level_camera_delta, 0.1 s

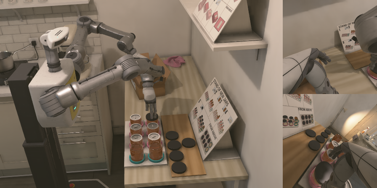R 12 995 1495, 0 100 -2, 6 -2 -100, 86, tips 10 0 134, 26 102 135, 6 102 136, -11 43 71. L -28 872 1752, 4 94 -34, -99 0 -12, 94, tips 10 4 134, 26 -106 136, 7 -106 135, -11 -43 71. Base. Camera 1101, -3 50 86, 100 5 0

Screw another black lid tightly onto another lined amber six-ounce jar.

R522490475501482500499t500500500i500500500m500500500r500500500 L500500500500500500501t500500500m500500500r500500500 B500500500
